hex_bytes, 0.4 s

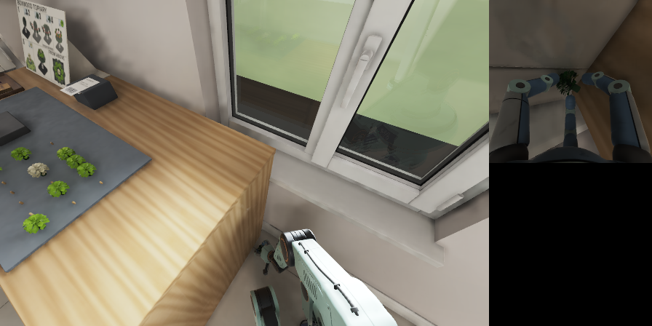R 103 1214 358, -27 84 48, -64 -52 56, 41, tips 0 -29 146, 25 15 147, -25 14 147. Base. Head -12 50. Camera 1250, 0 77 64, 100 0 0

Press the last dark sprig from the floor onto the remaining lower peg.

7FF8097F6800800800D4180084E8007BA7D78018487D6801800800800800800
